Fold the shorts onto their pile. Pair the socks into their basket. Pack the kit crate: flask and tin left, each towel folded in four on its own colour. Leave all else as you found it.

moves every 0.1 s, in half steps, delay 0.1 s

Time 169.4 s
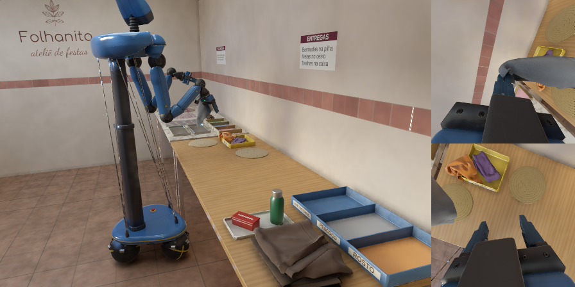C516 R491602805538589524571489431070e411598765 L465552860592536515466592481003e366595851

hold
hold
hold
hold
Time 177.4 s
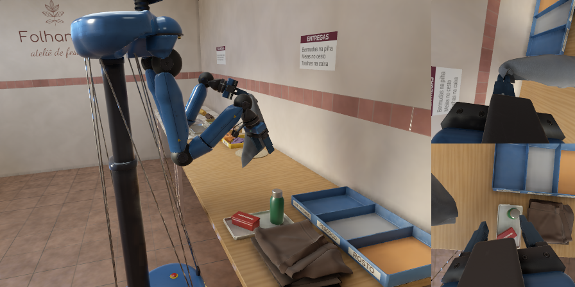C516 R549602565543589513550489414070e462598548 L539553624592537489463592491002e442595642

hold
hold
hold
hold
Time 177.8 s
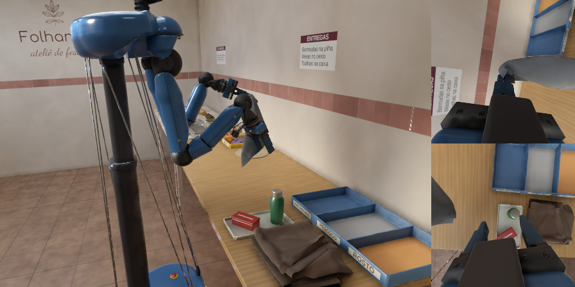C516 R549602564543589513550489414070e462598548 L539553624592537489463592491002e442595643

hold
hold
hold
hold
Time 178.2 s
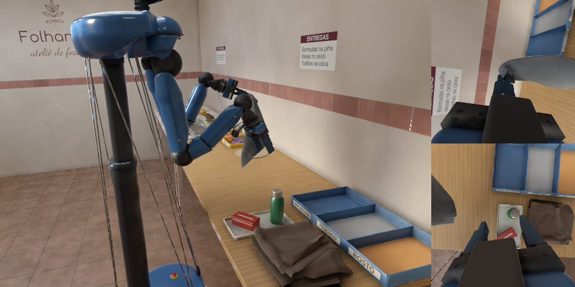C516 R549602565543589513550489414070e462598548 L539553624592537489463592491002e442595643

hold
hold
hold
hold
